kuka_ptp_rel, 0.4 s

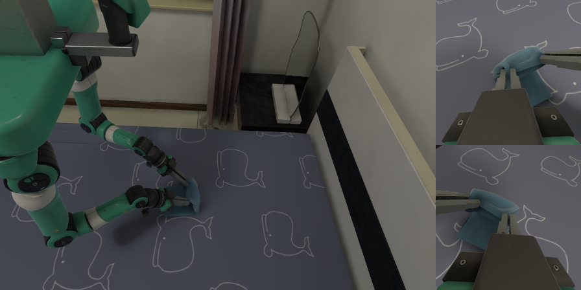R joints -29 -15 110 -4 -50 6, 319 -38 313, 63 29 -72, 41 -91 -1, 4. L joints -29 -17 110 -9 -50 14, 318 57 310, 66 -23 -72, -32 -95 1, 8. Torso joints 58. Base. Camera 366 -565 1321, 8 63 -77, 100 -5 6

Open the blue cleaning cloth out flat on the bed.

R: PTP_REL {A1 7.58, A2 14.53, A3 -15.61, A4 6.98, A5 -0.82, A6 -9.96}
R: GRIP(0.0)
L: PTP_REL {A1 5.42, A2 14.30, A3 -15.25, A4 1.95, A5 0.20, A6 -2.97}
L: GRIP(5.3)
